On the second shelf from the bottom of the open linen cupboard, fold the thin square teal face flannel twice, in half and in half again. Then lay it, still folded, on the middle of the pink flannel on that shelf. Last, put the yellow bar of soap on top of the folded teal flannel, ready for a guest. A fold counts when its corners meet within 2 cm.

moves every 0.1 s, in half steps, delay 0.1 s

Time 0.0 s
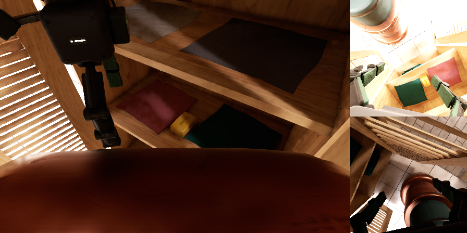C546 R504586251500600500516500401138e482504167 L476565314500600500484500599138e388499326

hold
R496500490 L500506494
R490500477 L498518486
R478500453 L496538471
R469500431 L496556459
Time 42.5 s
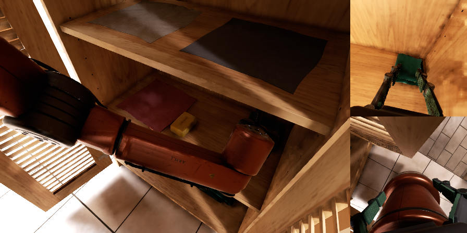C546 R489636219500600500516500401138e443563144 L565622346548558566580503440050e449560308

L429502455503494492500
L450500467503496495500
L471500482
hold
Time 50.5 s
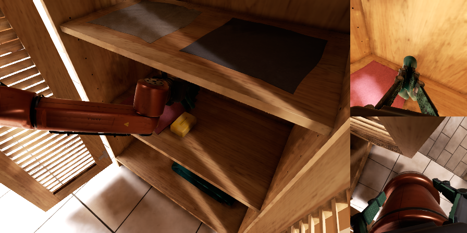C546 R489636219500600500516500401138e443563144 L508610397534545583592501462010e405557316

L427508474500498500500
L431512478
L437522491496498501500
L441530506491498502500
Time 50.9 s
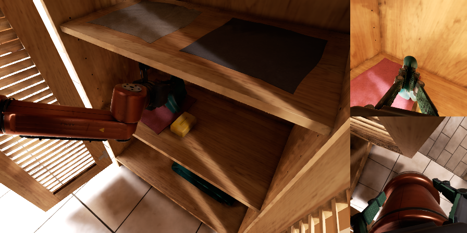C546 R489636219500600500516500401138e443563144 L493613393533546582593500462010e394555312

L446536518487500498500
L446536523485500495500e464484502
L449536523482500489500
L452536521480500486500
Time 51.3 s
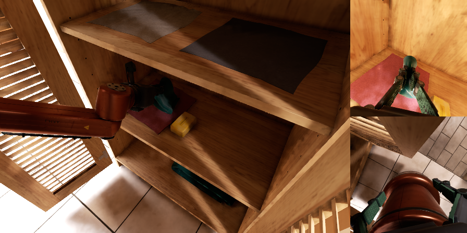C546 R489636219500600500516500401138e443563144 L484619397535552578592494462010e387552313

L456536520481500485500
L459538517484500488500
L463538516485502489500
L466536513486502491500
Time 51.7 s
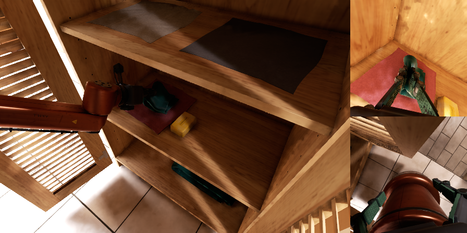C546 R489636219500600500516500401138e443563144 L477626400540557572591482463010e383549313

L474528512488502492500
L482520507492500494500
L491510505
hold
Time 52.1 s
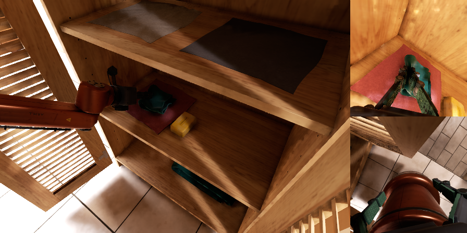C546 R489636219500600500516500401138e443563144 L473631402543559569590477464010e382549313

hold
hold
L500500500500500500540
hold
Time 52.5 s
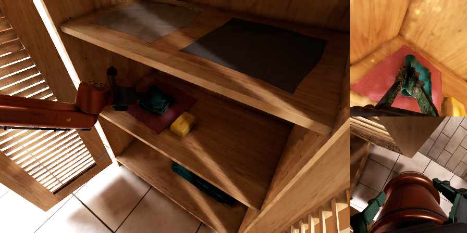C546 R489636219500600500516500401138e443563144 L473631402543559569590477464018e382549313

hold
hold
hold
hold
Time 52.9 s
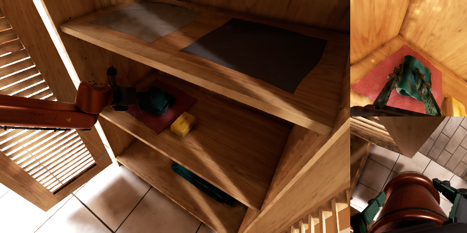C546 R489636219500600500516500401138e443563144 L473631402543559569590477464049e382549313

hold
hold
hold
hold
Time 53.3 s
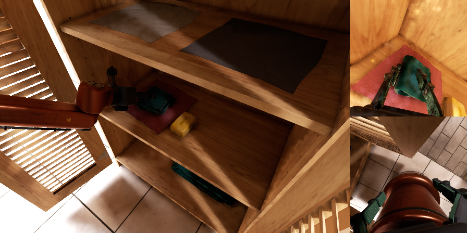C546 R489636219500600500516500401138e443563144 L473631402543559569590477464050e382549313

L502488496501500502500
L505476493504498502500
L509458486508496506500
L516448478511496509540
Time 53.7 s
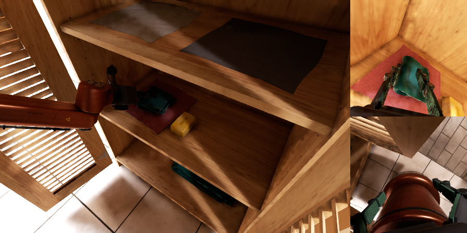C546 R489636219500600500516500401138e443563144 L474626400540558571591480464050e381548313

L534450460512498514540
L552462444512498516540
L570474428513500518538
L576482420514502519500
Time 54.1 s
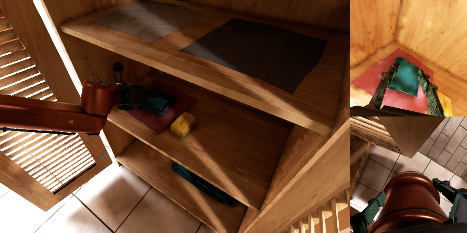C546 R489636219500600500516500401138e443563144 L482619392535556575593491464070e383550313

L572492418510506515500
L566502421506508510500
L556508424504510505500
L553514424501510502500
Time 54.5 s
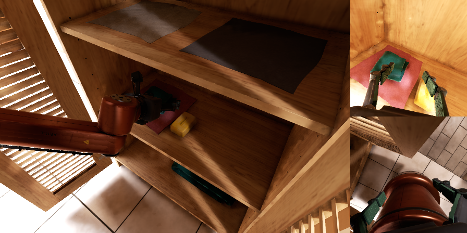C546 R489636219500600500516500401138e443563144 L495619377534555577591500459092e391555308

L550514427500510500500
L549514431500512500500
L538512443500510500500
L528510459499508498500
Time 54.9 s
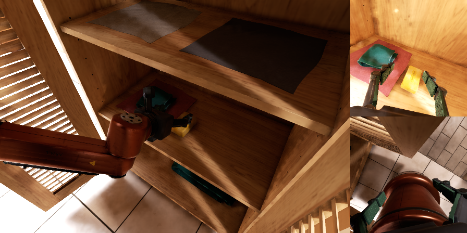C546 R489636219500600500516500401138e443563144 L504621364539554574589501453092e396558304

L516504478
L506502492
hold
hold
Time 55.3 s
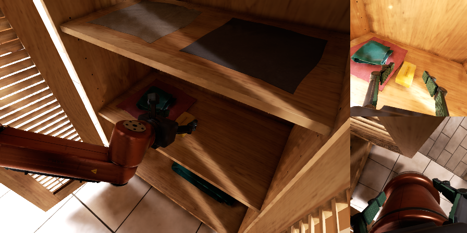C546 R489636219500600500516500401138e443563144 L506622361540555573588500452092e397558304

hold
L492498518498500501460
L483496539498498501460
L473496569497496503460
